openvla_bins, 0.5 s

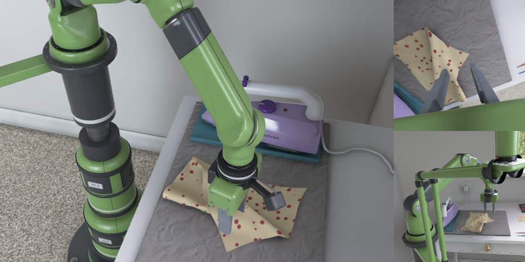R 64 161 822, 0 71 70, -50 61 -62, 46. Camera 769, 0 -71 -70

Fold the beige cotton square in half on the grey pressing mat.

133 153 149 128 115 114 113
